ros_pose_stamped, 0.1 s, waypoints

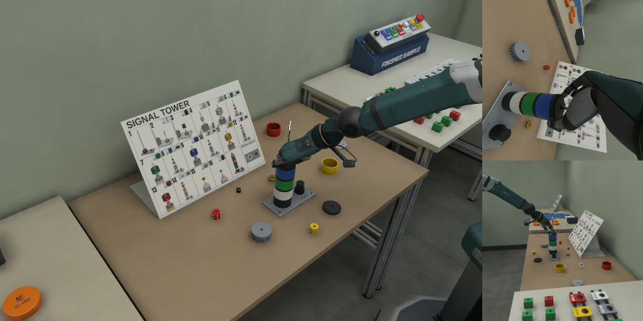R 471 -452 163, -9 -56 -82, 99 -16 0, 35, tips 14 12 124, 15 80 126, 6 45 63. Base. Camera 954 273 827, -34 -72 -61, -91 42 1
pose: {position: {x: 0.4710, y: -0.4516, z: 0.1630}, orientation: {x: 0.727, y: 0.618, z: -0.226, w: 0.195}}
gripper: {position: 0.0352}
thumb: {thumb_x: 0.0143, thumb_y: 0.0123, thumb_z: 0.1245}
index: {index_x: 0.0149, index_y: 0.0799, index_z: 0.1257}
middle: {middle_x: 0.0061, middle_y: 0.0450, middle_z: 0.0630}
base: {forward: 0.0000, left: 0.0000, turn_left: 0.000}

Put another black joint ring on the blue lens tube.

pose: {position: {x: 0.4723, y: -0.4313, z: 0.1694}, orientation: {x: 0.728, y: 0.617, z: -0.227, w: 0.195}}
gripper: {position: 0.0484}
thumb: {thumb_x: 0.0149, thumb_y: 0.0034, thumb_z: 0.1244}
index: {index_x: 0.0154, index_y: 0.0902, index_z: 0.1257}
middle: {middle_x: 0.0061, middle_y: 0.0445, middle_z: 0.0685}
base: {forward: -0.0008, left: 0.0000, turn_left: 0.001}
